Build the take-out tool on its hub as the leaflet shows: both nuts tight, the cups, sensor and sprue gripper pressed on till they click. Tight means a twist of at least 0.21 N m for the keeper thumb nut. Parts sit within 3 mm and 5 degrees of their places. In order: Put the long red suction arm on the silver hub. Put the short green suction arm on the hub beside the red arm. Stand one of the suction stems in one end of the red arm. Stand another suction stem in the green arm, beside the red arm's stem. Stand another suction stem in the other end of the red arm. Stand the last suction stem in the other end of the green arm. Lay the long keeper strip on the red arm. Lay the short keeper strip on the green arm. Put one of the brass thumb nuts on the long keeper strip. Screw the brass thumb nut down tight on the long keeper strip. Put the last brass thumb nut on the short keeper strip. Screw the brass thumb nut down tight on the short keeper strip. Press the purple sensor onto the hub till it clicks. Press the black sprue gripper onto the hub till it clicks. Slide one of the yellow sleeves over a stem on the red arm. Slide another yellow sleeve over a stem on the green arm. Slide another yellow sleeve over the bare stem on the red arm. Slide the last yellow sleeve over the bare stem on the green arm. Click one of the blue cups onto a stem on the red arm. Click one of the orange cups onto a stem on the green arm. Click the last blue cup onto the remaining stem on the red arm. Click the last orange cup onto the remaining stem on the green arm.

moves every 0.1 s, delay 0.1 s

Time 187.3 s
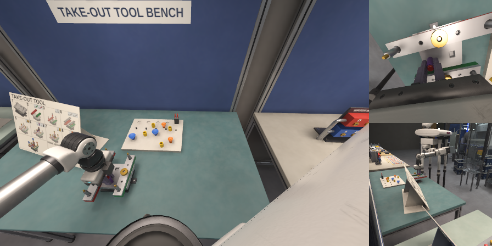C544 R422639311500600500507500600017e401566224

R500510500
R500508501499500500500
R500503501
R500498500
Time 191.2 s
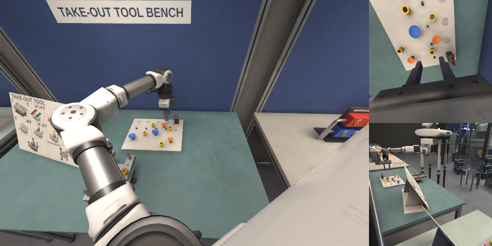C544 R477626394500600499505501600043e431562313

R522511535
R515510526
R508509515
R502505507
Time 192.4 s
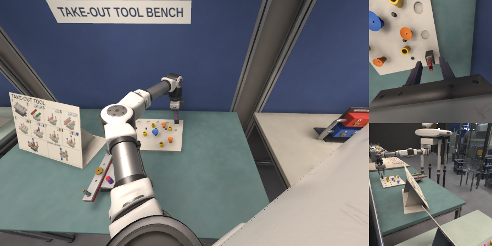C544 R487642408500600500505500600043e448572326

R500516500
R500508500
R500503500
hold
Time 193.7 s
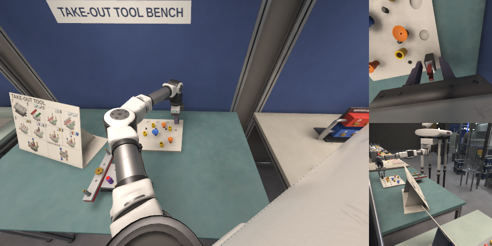C544 R487648408500600500505500600043e449576326

R500501500500501500460
R500500500500500500460
hold
hold
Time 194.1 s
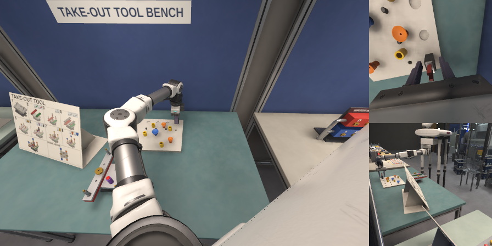C544 R487648408500600500505500600036e449576326

R500500500500500500472
hold
hold
R500491500
R500474500500499500500
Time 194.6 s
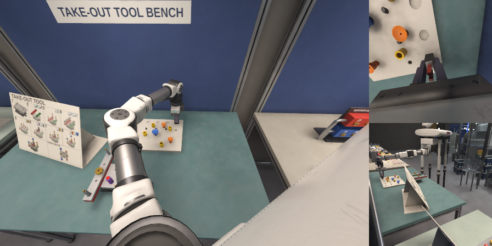C544 R487648408500600500505500600021e449576326

R496461494
R488457484
R479460474
R474467466
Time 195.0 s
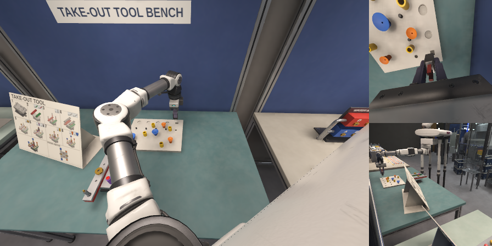C544 R485634405500600501504499600021e444568323

R471474461
R469478458
R468481457
R467483457
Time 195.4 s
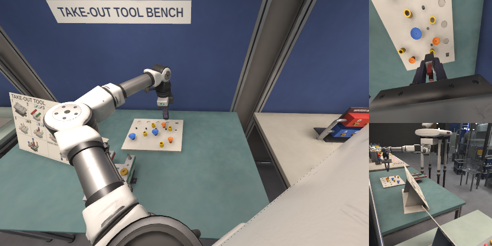C544 R472621389500600501505499600021e427559309

R467485456
R467487456499499500500
R467489456
R466491455
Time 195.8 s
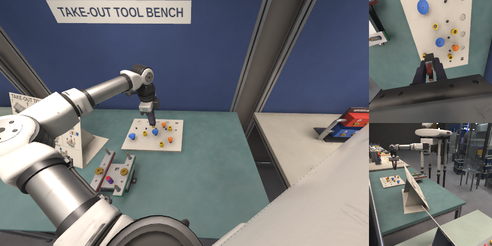C544 R458614370500600501504499600021e414554290

R466494455
R466497455
R466500455
R466504456
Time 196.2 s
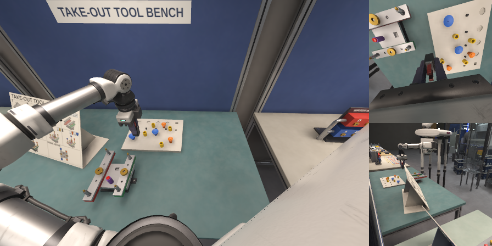C544 R443612351500600501504499600021e405552268

R467510457
R469518459
R475527466
R482537476
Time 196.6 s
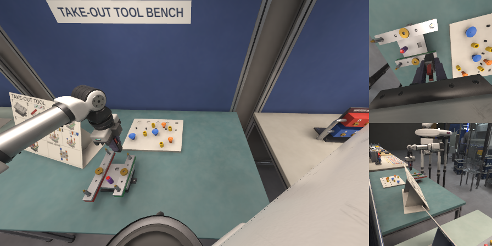C544 R428616333500600501504499600021e401555245

R490537486
R496529495
R499517499
R501507500
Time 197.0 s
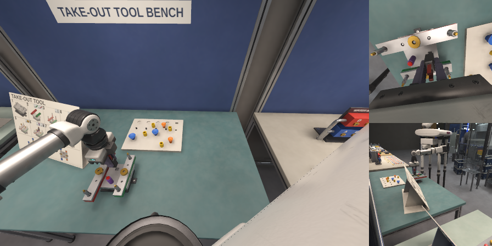C544 R423631326500600500504500600021e399563238

hold
hold
hold
R500502501
R500505501
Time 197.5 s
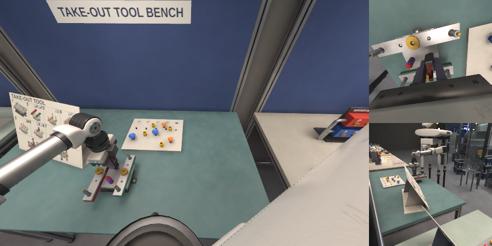C544 R423633326500600501504499600021e399563238

R500508500
R500508500
R501508500
R500509500
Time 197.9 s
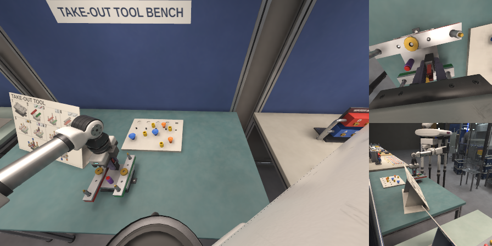C544 R423635326500600500504500600021e399565239

R500509500
R500509500
R500510500
R500508501499500499500
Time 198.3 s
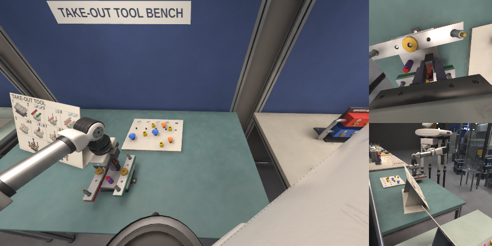C544 R423638326499600501504499600021e398566239

R500503500
R500498500
R500497500
hold
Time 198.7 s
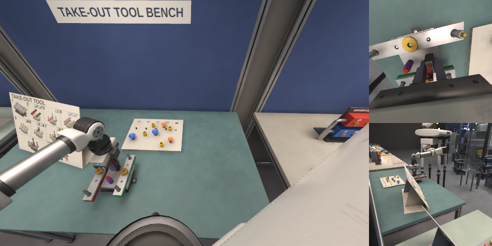C544 R423637326500600500504500600021e399565239

hold
R500499500500500500500
hold
hold
hold
R500500500
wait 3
R500500500500500500515
hold
hold
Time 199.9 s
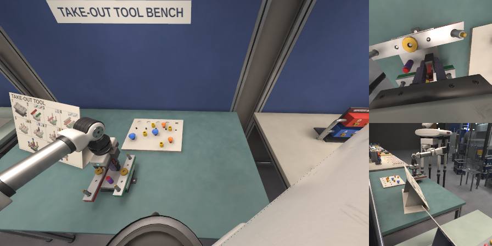C544 R423637326500600500504500600021e399566239

hold
hold
hold
R500496500
R500480500
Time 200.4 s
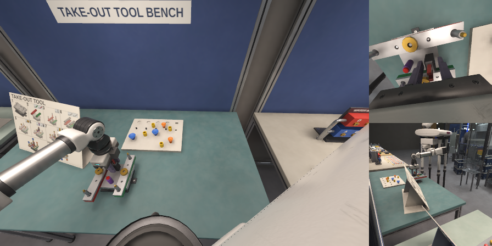C544 R423637326500600500504500600036e399566239

R501464502
R506457506
R513460512
R526477522
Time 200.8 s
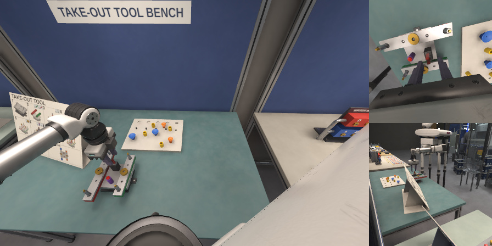C544 R425622328500600501504499600036e400559239

R536495530
R540508534
R540515534
R539519533
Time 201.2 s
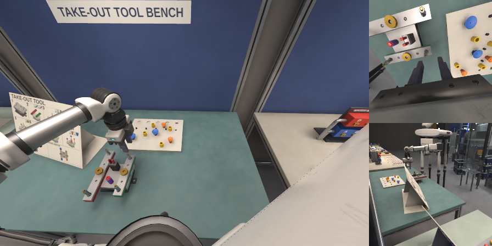C544 R440620340500600500504500600036e401555255

R538522532
R537524532
R535526531
R532528527
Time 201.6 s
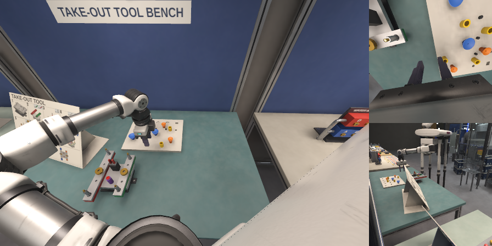C544 R457630354500600500504500600036e406559277

R527528523
R518524515
R510518508
R504509503
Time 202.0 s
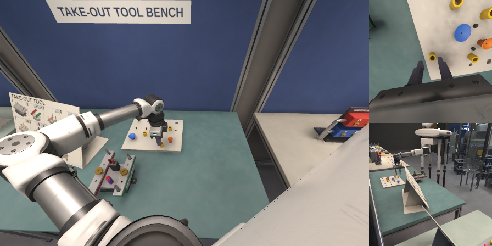C544 R468642362500600500504500600036e412566292

hold
hold
R498510501500500499500
R497519502
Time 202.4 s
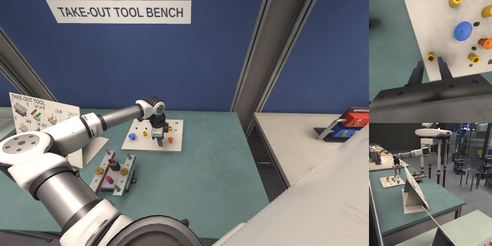C544 R468643363500600500504500600036e412567293

R498520502
R500515501
R500508500
hold
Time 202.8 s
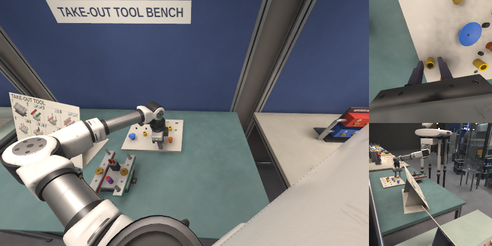C544 R468651364500600500504500600036e412571294

hold
R500500500500500500464
hold
hold
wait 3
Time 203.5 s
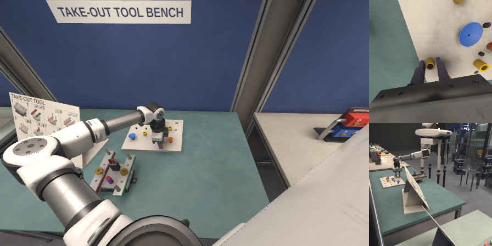C544 R468651364500600500504500600021e412571294

R500497500
R500483500
R498468498
R491459490
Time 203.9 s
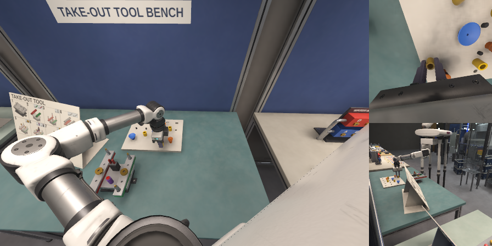C544 R468648364500600500504500600020e412570293

R483457481
R476462472
R472469466
R468476462
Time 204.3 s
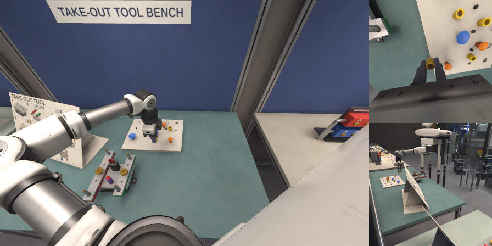C544 R461631356501600501504499600020e408560282

R466480461
R466482460
R466485460
R465488459
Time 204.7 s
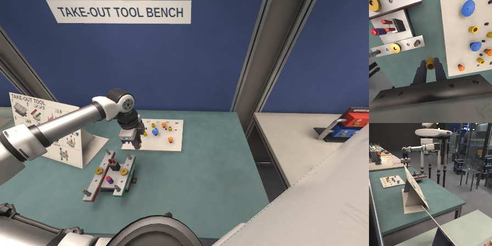C544 R446621340501600501504499600020e402555260

R464490459
R465492459499500500500
R465495459
R464498458
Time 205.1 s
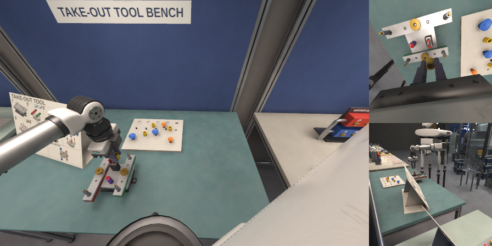C544 R430616322501600501504499600020e401554235

R464501459
R467506462
R471511466
R480515476
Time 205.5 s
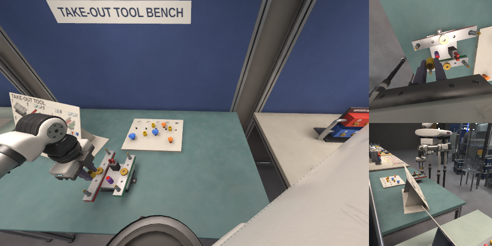C544 R415617304501600500504500600020e406558214

R488515487
R495510495
hold
hold
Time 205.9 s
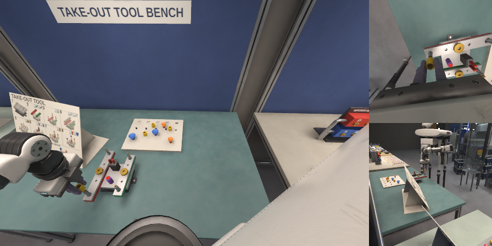C544 R408622297501600500504500600020e408562206

hold
R500503501
R499505501
R499508501
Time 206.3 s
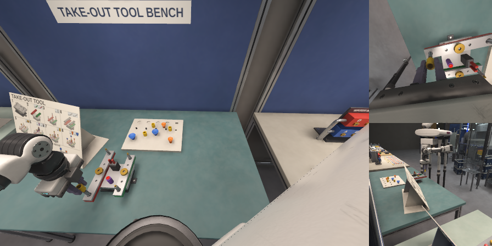C544 R408623297501600500504500600020e408562206

R500510500
R500511500
R500512500
R500512500
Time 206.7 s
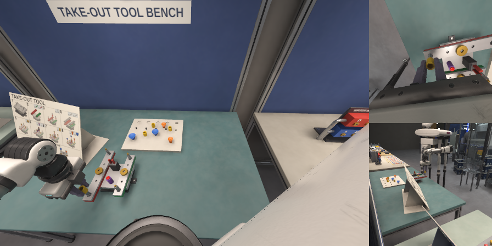C544 R408628298501600500504500600020e407564207

R501512500
R500512500
R500511500
R500509500
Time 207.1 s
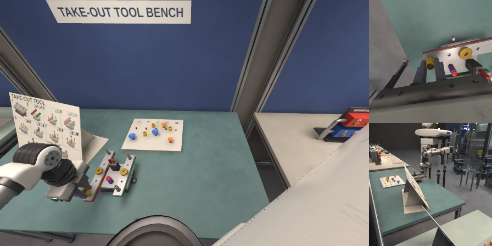C544 R408633297501600500504500600020e407566207

R500506500
R500503500
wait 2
R500501500500500500516
hold
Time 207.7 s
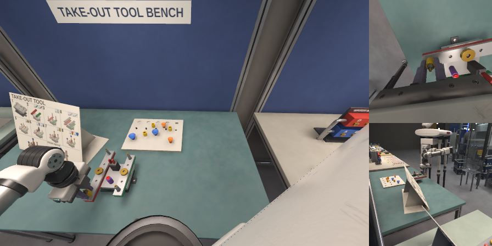C544 R408635298500600500504500600020e407568207

hold
hold
hold
hold
R500491500
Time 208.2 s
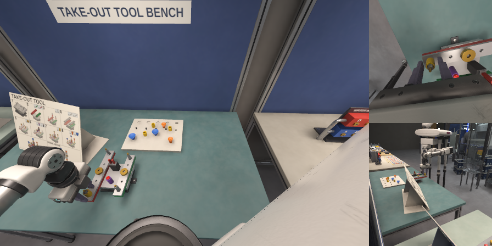C544 R408635298500600500504500600036e407568207

R500477500
R502464505
R505458514
R509463526
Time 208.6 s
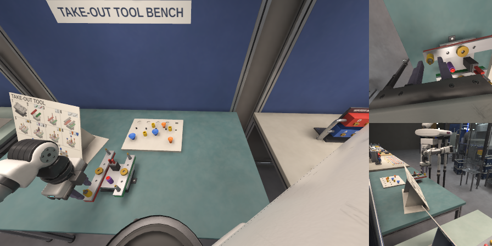C544 R409626298500600500504500600036e407563207

R514475538
R517488546
R518497549
R518503549
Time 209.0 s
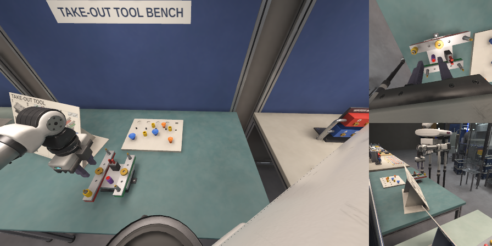C544 R414615313500600500504500600036e403556223

R517507548
R517510548
R518513548
R518515547501500501500
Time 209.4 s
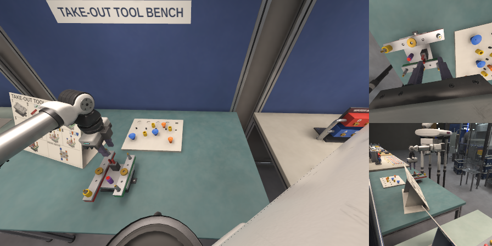C544 R423617335501600499504501600036e400556246

R517516547
R516518546
R516520546
R517521545
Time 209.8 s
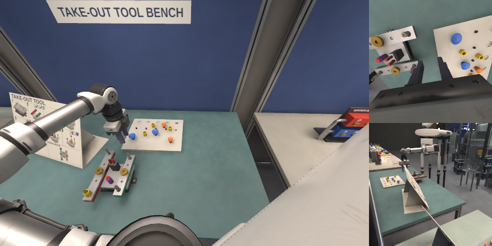C544 R431624355500600499504501600036e403560269

R516523545
R515524542
R513525538
R510524529
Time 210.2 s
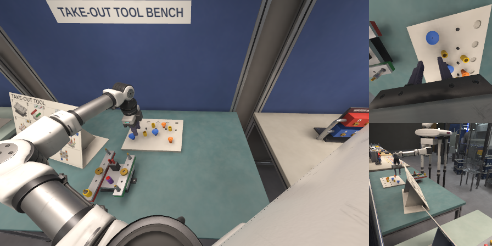C544 R438634374500600499504501600036e410566288

R506520518
R503513509
R501505503
hold
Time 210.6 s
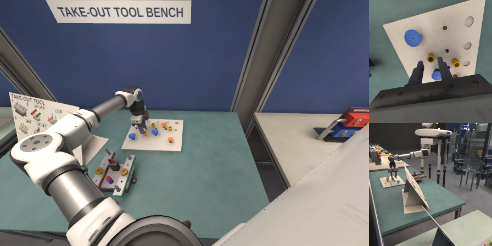C544 R442643383500600499504501600036e415572297

hold
hold
R500510500
R500520500
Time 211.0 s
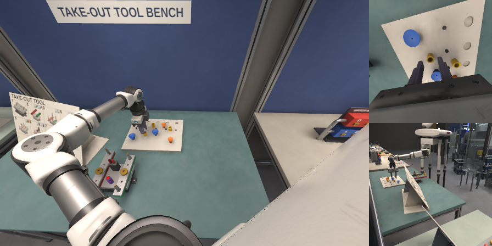C544 R442643383500600500504500600036e415572297

R500521500
R500516500501500499500
R501508500
hold
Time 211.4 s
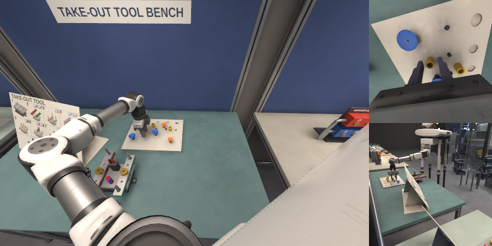C544 R442651383500600500504500600036e414576297

R500500500
hold
R500500500500500500464
hold
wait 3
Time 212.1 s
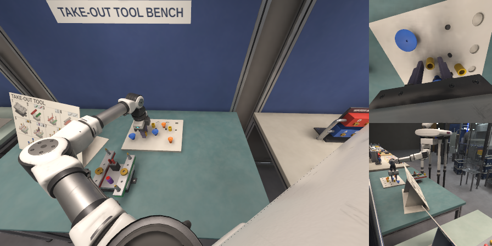C544 R442651383501600501504499600036e414576297

hold
R500498500
R500485500
R499470498
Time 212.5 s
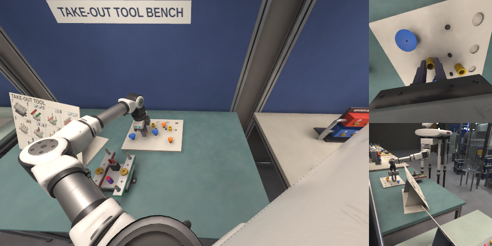C544 R442651383501600501504499600020e414576297

R499461489
R498459478
R498464467499500500500
R497471459
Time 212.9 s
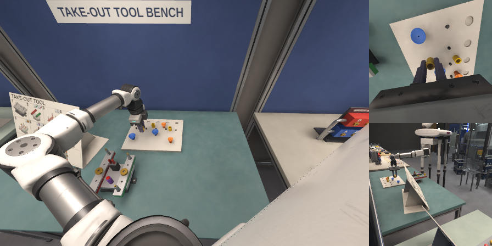C544 R441636378501600501504499600020e412568292

R497477455
R496480452e485488457
R496484450e486492454
R496487450
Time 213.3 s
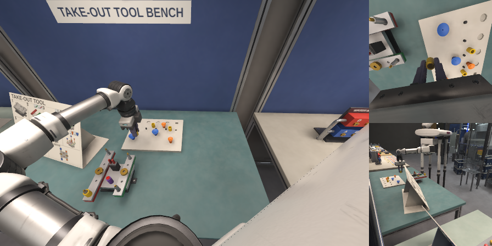C544 R440625360500600501504499600020e405560275

R497490449
R497492449
R496493448
R496495448
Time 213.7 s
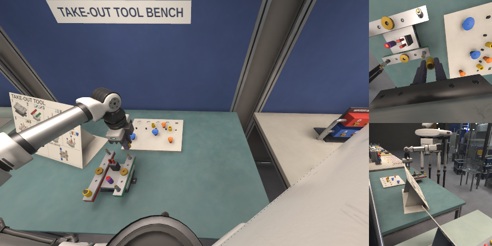C544 R437620338500600501504499600020e401557254

R497498448
R497500449
R496503452
R497506458
